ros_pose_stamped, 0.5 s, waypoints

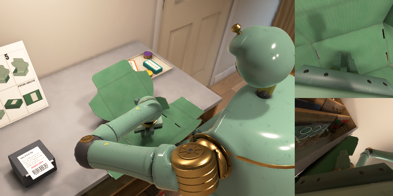R 277 -40 28, 43 89 -15, -82 45 35, 0. L 415 19 21, 20 -20 -96, -48 -88 8, 16. Base. Camera -131 626 954, 50 -55 -67, -68 -73 8
right_pose: {position: {x: 0.2772, y: -0.0398, z: 0.0283}, orientation: {x: -0.283, y: 0.704, z: 0.441, w: 0.480}}
right_gripper: {position: 0.0000}
left_pose: {position: {x: 0.4149, y: 0.0190, z: 0.0214}, orientation: {x: 0.961, y: -0.238, z: 0.120, w: 0.073}}
left_gripper: {position: 0.0164}
base: {forward: 0.0000, left: 0.0000, turn_left: 0.000}

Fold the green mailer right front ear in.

right_pose: {position: {x: 0.3432, y: -0.0357, z: 0.0526}, orientation: {x: -0.331, y: 0.826, z: 0.308, w: 0.337}}
left_pose: {position: {x: 0.4156, y: 0.0188, z: 0.0092}, orientation: {x: 0.962, y: -0.237, z: 0.116, w: 0.076}}
left_gripper: {position: 0.0163}
base: {forward: 0.0001, left: 0.0000, turn_left: 0.000}
